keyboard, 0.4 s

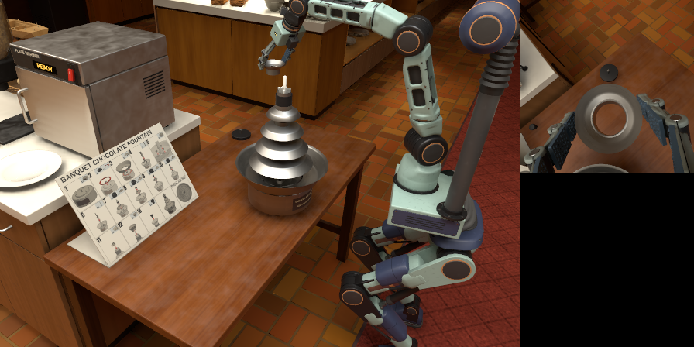R 53 500 1515, -28 84 47, 86 0 51, 84. Base. Camera 923, 1 54 84, 100 -1 0

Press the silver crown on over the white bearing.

> d8 r41 s53 e2 x13
